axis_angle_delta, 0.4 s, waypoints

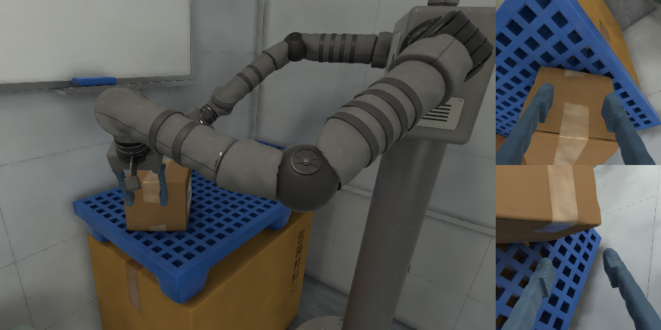R 715 113 880, 47 65 -60, 60 27 76, 62. L 600 379 860, 17 -37 -91, 92 40 0, 62. Camera 184 904 1205, 29 -89 -36, -94 -33 6

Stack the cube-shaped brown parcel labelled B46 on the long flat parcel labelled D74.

right position: -0.8 1.5 -6.0; rotation: -0.53 0.84 -0.14 19.2
left position: 0.7 -1.7 -4.4; rotation: 0.47 -0.68 0.56 0.1
